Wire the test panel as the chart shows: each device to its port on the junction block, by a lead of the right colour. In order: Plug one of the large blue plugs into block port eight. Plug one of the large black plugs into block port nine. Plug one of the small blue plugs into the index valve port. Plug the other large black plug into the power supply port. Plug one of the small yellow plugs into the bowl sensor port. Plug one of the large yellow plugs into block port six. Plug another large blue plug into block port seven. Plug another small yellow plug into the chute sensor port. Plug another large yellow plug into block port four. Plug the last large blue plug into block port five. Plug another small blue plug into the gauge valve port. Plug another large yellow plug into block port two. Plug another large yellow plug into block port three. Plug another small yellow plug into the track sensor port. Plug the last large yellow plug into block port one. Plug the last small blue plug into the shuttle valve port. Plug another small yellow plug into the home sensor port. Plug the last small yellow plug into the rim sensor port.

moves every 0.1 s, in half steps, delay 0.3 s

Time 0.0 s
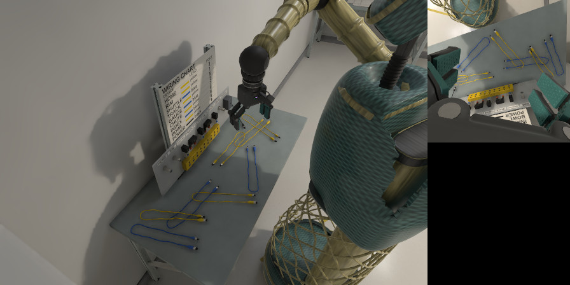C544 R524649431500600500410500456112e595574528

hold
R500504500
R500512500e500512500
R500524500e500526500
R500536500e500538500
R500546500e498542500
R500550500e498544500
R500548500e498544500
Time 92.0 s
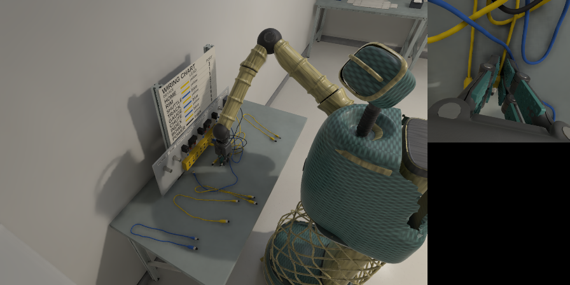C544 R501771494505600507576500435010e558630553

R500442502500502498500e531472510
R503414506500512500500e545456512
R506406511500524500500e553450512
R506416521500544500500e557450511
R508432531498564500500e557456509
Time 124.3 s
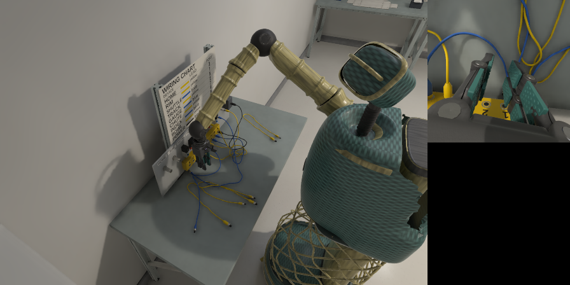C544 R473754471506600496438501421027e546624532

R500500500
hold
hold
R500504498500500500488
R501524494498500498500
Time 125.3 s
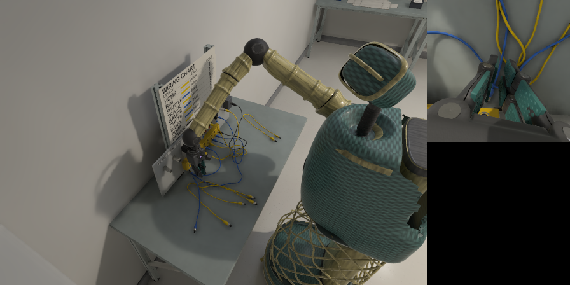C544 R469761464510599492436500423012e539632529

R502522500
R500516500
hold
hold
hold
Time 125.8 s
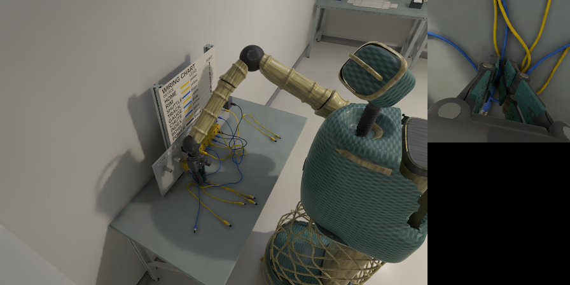C544 R469770463511599491436500423012e536638528

hold
R500504500500500500494
R500504500500500500494
R500504500500500500494
hold
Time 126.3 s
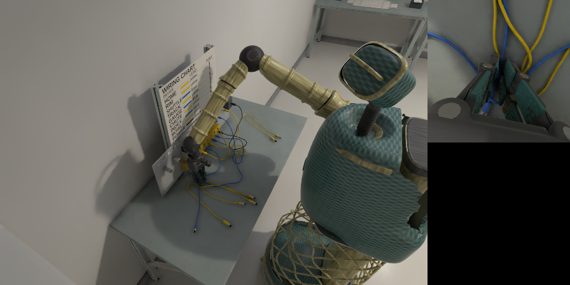C544 R469771463511599491436500423012e536638528

hold
hold
hold
hold
hold
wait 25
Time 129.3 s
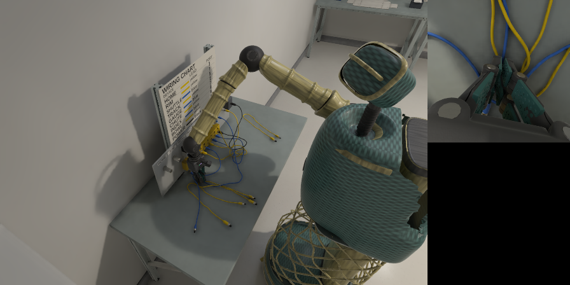C544 R469771463510599491436500424004e536638528

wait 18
R516492489
R532486477
R541486470
R543496469e504482489
R536506475e500494492
R523512483
R511508492500500498500
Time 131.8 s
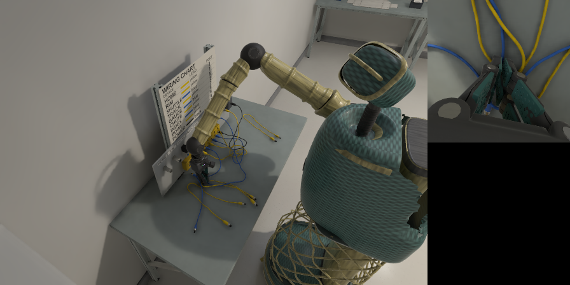C544 R474769459510599491436500423004e537634526

hold
R502500500
hold
hold
hold
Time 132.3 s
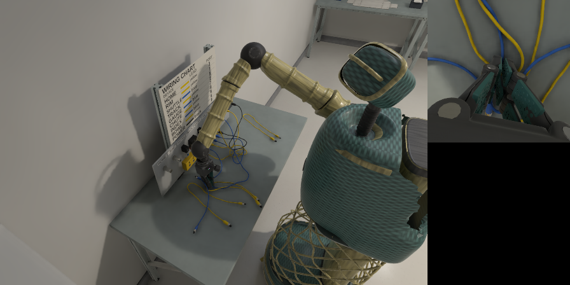C544 R480771455511599491436500423004e537633524

hold
R500500500500500500523
hold
hold
hold
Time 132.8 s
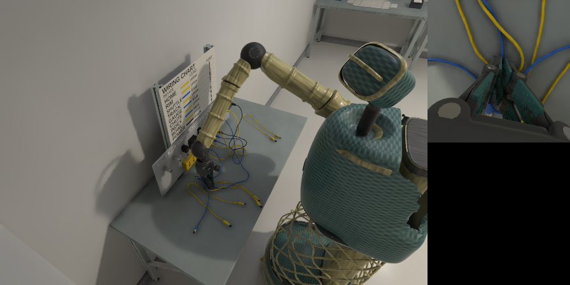C544 R480771456511599491436500423004e537633525

hold
hold
hold
R500500500
R500488500
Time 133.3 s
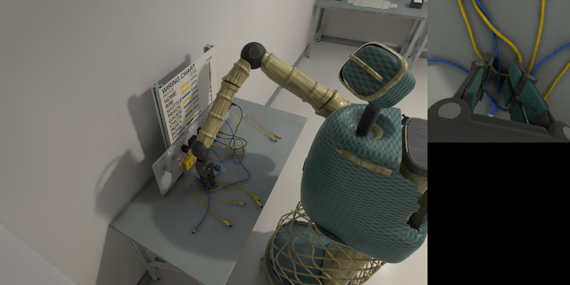C544 R480771456511599491436500423027e537633525

R498464500
R492446510503502504509
R477438527508508511500e527448495
R467446539513512514514e526448489
R467464541513510514500e519458482
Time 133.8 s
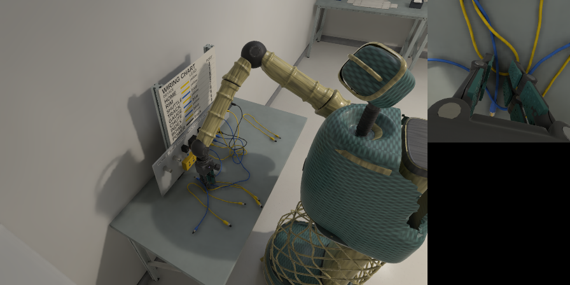C544 R480767456511599491436501423027e538631525

R477482531510508508500e511472482
R489492514
R496498503
R500500500500500502500
hold
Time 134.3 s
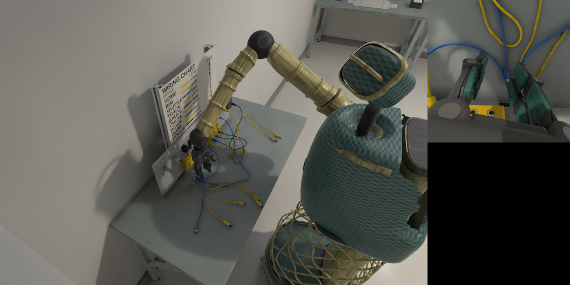C544 R473756464501600500430500429043e544619522

hold
R510508488495478493500
R518514478491456487500
R520518476491450487500e485554540
R518514478492456489500e486550531
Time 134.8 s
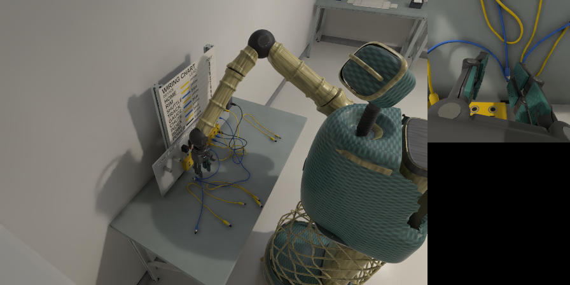C544 R473756465500600500429500429043e544619521

R511508486495474493500
R503502493497490496500
hold
hold
R506518491500500500480
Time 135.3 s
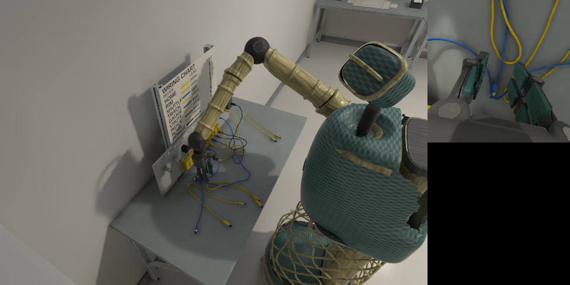C544 R477759460511599495459500409043e541630529

R511534484500500498477
R509538484
R503532493
R502528498
R502524500e492516500
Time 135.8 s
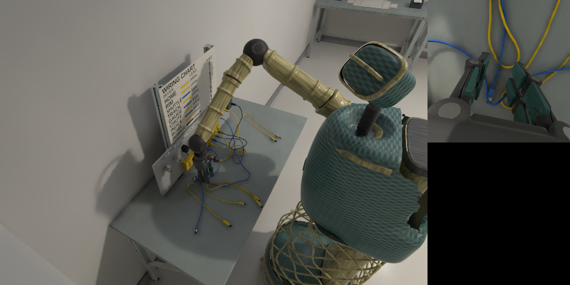C544 R478763458512599495460500408028e539631528

R500520498e494514503
R498514500
R495508505
R488502511
R480502512
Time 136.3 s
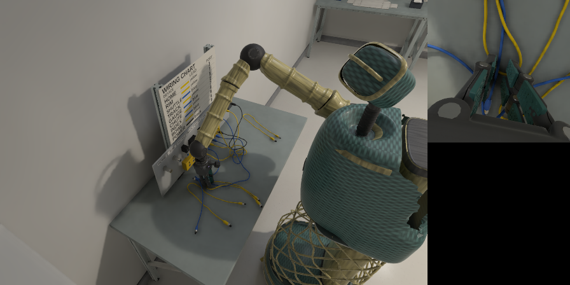C544 R479770457512599495460500408020e536636527

R476502513
R474502511
R476502511
R476502511e495516505
R476502511500498500500e495518507
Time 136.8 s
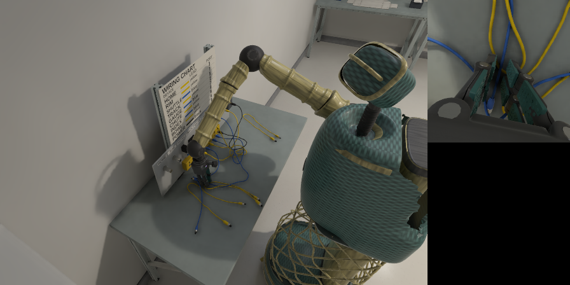C544 R475771459512599495460500408020e536638527

R476504511
R481506508
R487506505
hold
hold
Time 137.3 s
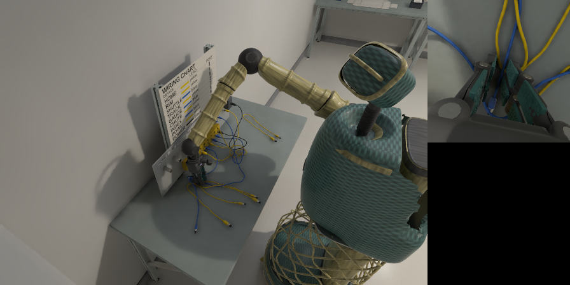C544 R469771462513599495461500408020e534641528

hold
R500506500500500500490
R500506500500500500490
R500506500500500500486
R500504498
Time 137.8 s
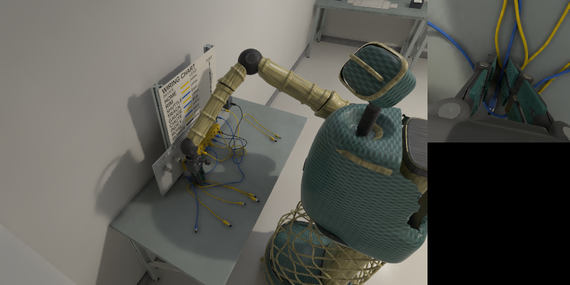C544 R467771462512599495461500408019e534642528

hold
hold
hold
hold
R511488494497500496500
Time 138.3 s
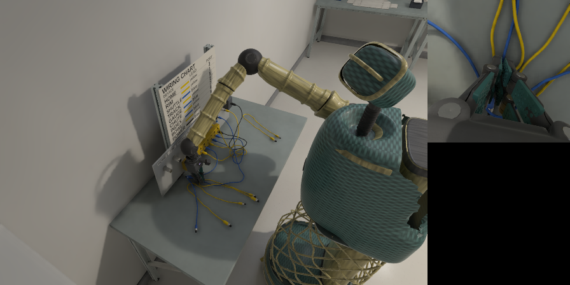C544 R467771463512599495461501408004e534641528

R526476489497500494500
R544478485496500491500e513490516
R555488481495500487500e510500520
R556498483493500487500
R546502487496500491500
R527502491
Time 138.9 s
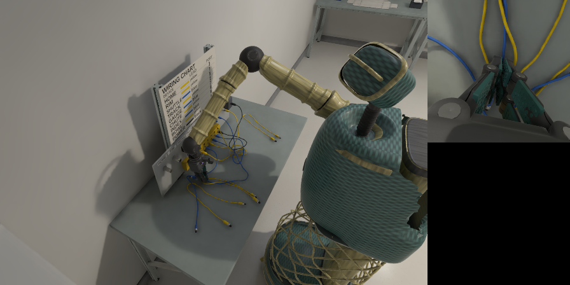C544 R474768460517598493461500408004e536639529

R509500496500500498500
hold
hold
hold
R502508498501500504500
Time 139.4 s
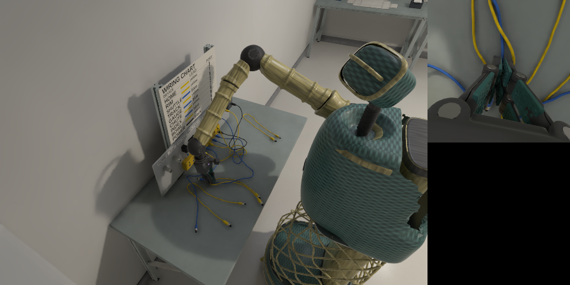C544 R482768458522597491460500408004e537639531

R502516498503500506500
R502514500
R500504500500500502500
R500500500
hold
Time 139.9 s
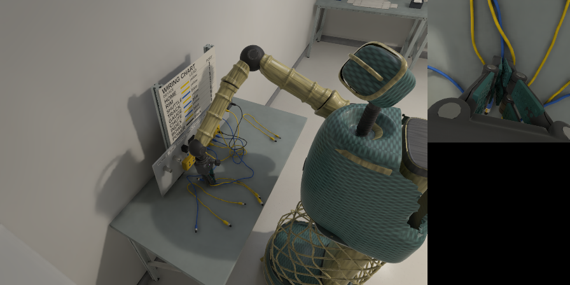C544 R482770458520598492461501408004e537639531

hold
R500500498500500500523
hold
hold
hold
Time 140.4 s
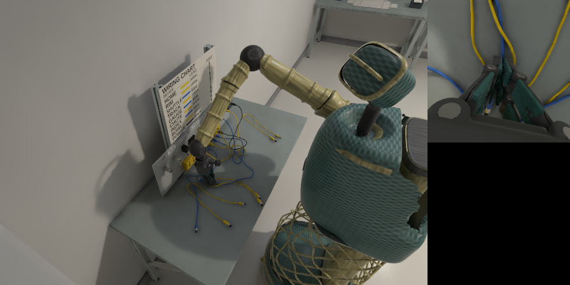C544 R482770458519598492461500408005e537639530

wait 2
R500492500
R500474500e509488506
R496454503502502502508e518474507
R482442514503504507500
R469440520504504511513
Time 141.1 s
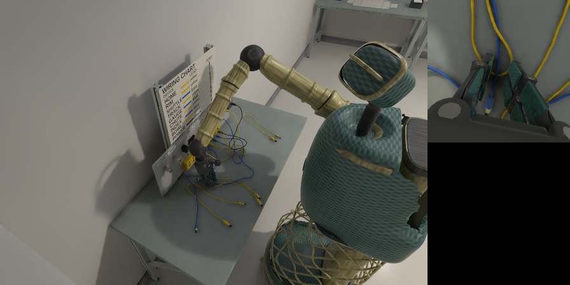C544 R482769458519598492461500408027e537638530

R466456523507506513500
R471476520506506511500
R484490511503502507500
R495496505
hold
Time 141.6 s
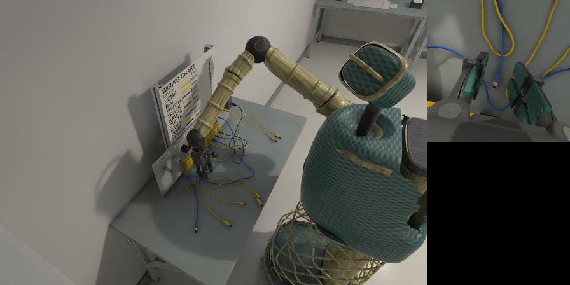C544 R476756462511599495457500410042e542629530

hold
R491528498503496507482e488510490
R485554497507490513475e477516476
R487562494506490511500e474518472
R491552496504494509500e479516478
